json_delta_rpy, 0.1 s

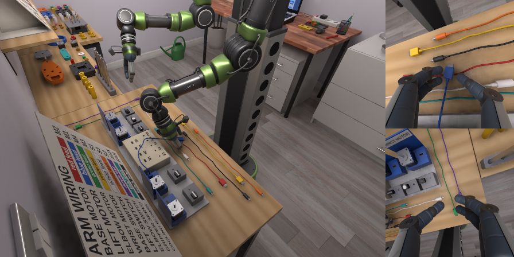R 414 -228 954, 17 4 -98, -23 -97 -8, 20, tips 0 -19 146, 12 18 147, -12 18 147. L 380 119 824, -47 -15 -87, 25 92 -30, 26, tips 0 22 145, 12 -21 147, -12 -21 146. Base. Camera 721 663 1502, -43 -57 -70, -81 59 2

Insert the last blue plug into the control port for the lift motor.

{"left": {"position": {"x": -0.3, "y": -0.2, "z": -0.5}, "grip": 0.20, "thumb": {"thumb_x": 0.0, "thumb_y": -1.6, "thumb_z": 0.5}, "index": {"index_x": 0.0, "index_y": 1.9, "index_z": -0.1}, "middle": {"middle_x": 0.0, "middle_y": 1.5, "middle_z": 0.5}}}
